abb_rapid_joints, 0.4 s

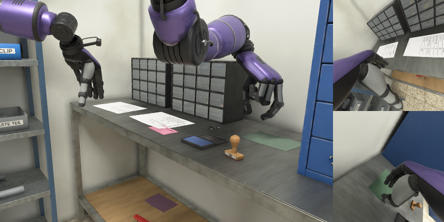R joints 33 11 22 68 -34 -106 94, 702 -759 984, 7 10 -99, -59 -80 -12, 44, tips 27 46 217, 41 117 219, 11 117 219, -17 70 115, -37 68 104. L joints 62 13 -92 87 25 -74 86, 764 -28 1005, 0 0 -100, -100 0 0, 168, tips 26 19 216, 37 -182 218, 7 -183 219, -22 -184 213, -49 -181 180. Torso joints 797. Camera -349 -502 1207, 97 11 -22, 11 -99 1
T_ROB_R: MoveAbsJ [33.1,11.0,21.7,68.0,-33.7,-106.4,94.1], vmax, fine, tool0;
T_ROB_R: g_MoveTo 44.4;
T_ROB_R: Set_thumb [26.8,46.3,217.2];
T_ROB_R: Set_index [41.3,117.1,219.3];
T_ROB_R: Set_middle [11.4,116.8,218.8];
T_ROB_R: Set_ring [-17.5,70.2,114.9];
T_ROB_R: Set_little [-37.3,68.2,103.9];
T_ROB_L: MoveAbsJ [62.5,13.0,-92.5,86.9,24.9,-74.2,85.6], vmax, fine, tool0;
T_ROB_L: g_MoveTo 168.0;
T_ROB_L: Set_thumb [26.4,18.6,216.2];
T_ROB_L: Set_index [36.8,-182.5,218.3];
T_ROB_L: Set_middle [7.0,-183.1,219.2];
T_ROB_L: Set_ring [-21.9,-183.9,212.8];
T_ROB_L: Set_little [-49.0,-180.8,180.0];
Set_torso [796.8];

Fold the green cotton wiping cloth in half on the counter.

T_ROB_R: MoveAbsJ [36.9,11.2,24.9,57.6,-35.1,-104.1,105.1], vmax, fine, tool0;
T_ROB_R: g_MoveTo 46.3;
T_ROB_R: Set_thumb [25.8,45.3,217.2];
T_ROB_R: Set_index [41.3,118.1,219.3];
T_ROB_R: Set_middle [11.4,117.8,218.9];
T_ROB_R: Set_ring [-17.5,70.2,115.9];
T_ROB_R: Set_little [-36.7,68.9,103.7];
T_ROB_L: MoveAbsJ [62.5,13.0,-92.4,86.8,25.2,-74.3,85.4], vmax, fine, tool0;
